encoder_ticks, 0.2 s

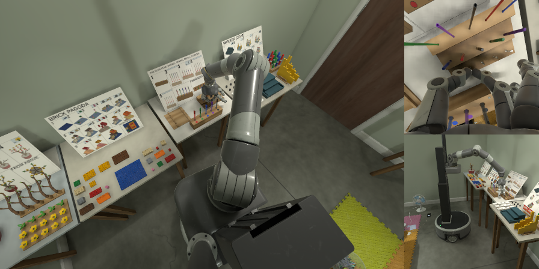R joints 40 69 33 75 -66 50 106, 703 -265 836, 11 -12 -99, -31 -95 8, 0, tips 0 -13 176, 30 105 171, 0 10 178, -30 107 171. Torso joints 854. Base. Head -25 60. Camera 1 128 1706, 45 -21 -87, -42 -91 0
2507,2831,2418,2900,1297,2615,3252,0,0,-13,176,30,105,171,0,10,178,-30,107,171,854,0,0,2048,1764,2730

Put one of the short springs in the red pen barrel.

2509,2820,2420,2904,1303,2623,3245,0,0,-8,174,30,105,171,0,3,175,-30,114,166,854,0,0,2048,1763,2730
